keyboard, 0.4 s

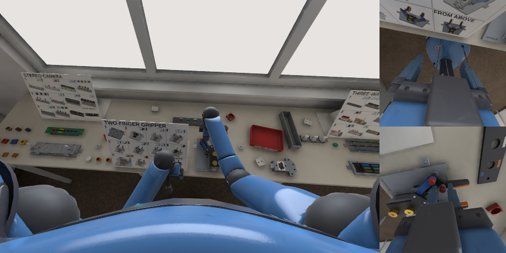R 97 818 422, 0 100 0, 7 0 100, 26. L -92 775 187, 0 100 0, 100 0 -7, 94. Base. Camera 886, 0 86 51, 100 0 0

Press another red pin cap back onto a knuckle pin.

R> d8 r23 w2 e5
